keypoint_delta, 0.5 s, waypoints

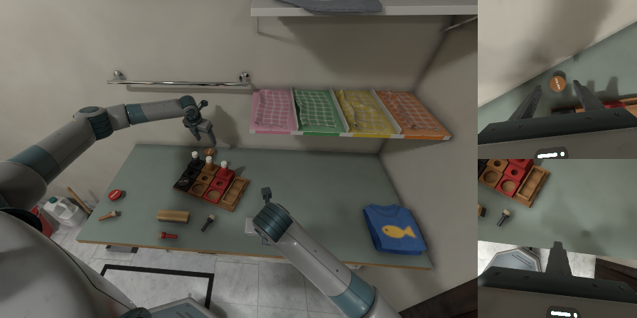R 71 687 343, 3 93 37, 99 0 -10, 0. L -186 724 867, 14 95 28, 90 0 -43, 82. Base. Camera 834, -2 71 71, 100 3 0

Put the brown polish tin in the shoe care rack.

R500500500500500500500500500 L507542513496503495496502495 B500500500
